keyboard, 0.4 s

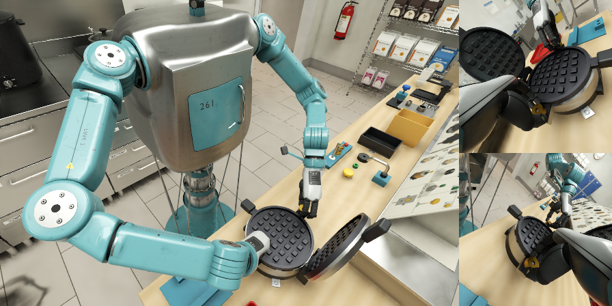R 81 605 262, 4 100 4, 72 -6 69, 23, tips 16 28 124, 21 65 125, 4 66 125. L 253 606 421, 0 100 -6, 3 6 100, 21, tips 16 -28 124, 21 -64 125, 4 -65 124. Base. Camera 1495, 3 67 74, 100 -4 0

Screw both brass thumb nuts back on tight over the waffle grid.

R> d1 w1 e32 x15 thumb 1 14 -6 index 0 -8 -4 middle 1 -4 -2 L> e30 x16 thumb 1 -9 -3 index 0 5 -2 middle 0 3 -1
